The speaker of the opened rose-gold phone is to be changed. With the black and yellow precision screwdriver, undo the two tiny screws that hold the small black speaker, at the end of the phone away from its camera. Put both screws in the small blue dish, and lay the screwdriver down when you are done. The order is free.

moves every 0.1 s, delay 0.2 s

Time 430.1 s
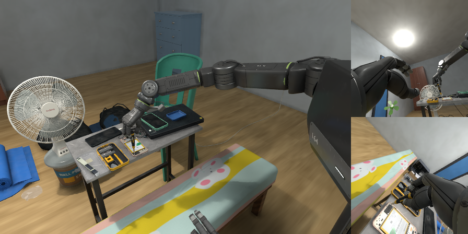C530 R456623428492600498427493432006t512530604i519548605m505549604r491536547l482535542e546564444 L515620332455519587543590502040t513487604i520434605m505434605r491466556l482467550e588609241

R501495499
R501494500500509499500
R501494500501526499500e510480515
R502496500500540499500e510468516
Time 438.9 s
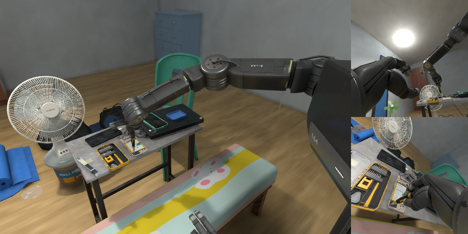C530 R456623427503600505464496593006t512530604i520549605m505549604r491536547l482535542e533555422 L515620332455519587543590502040t513487604i520434605m505434605r491466556l482467550e588609241

hold
hold
hold
hold
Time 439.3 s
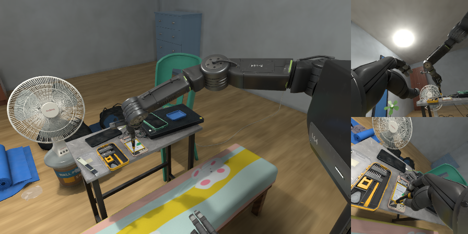C530 R456623427503600505464496593006t512530604i520549605m505549604r491536547l482535542e533555422 L515620332455519587543590502040t513487604i520434605m505434605r491466556l482467550e588609241

R501496500
R501493500
R501493500
hold
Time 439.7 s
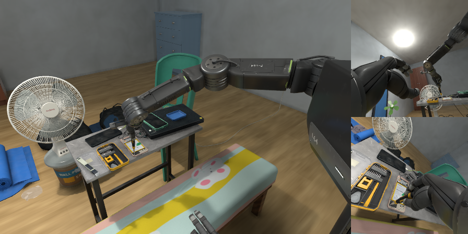C530 R456623427503600505464496593006t512530604i520549605m505549604r491536547l482535542e533555422 L515620332455519587543590502040t513487604i520434605m505434605r491466556l482467550e588609241

hold
hold
hold
hold
hold
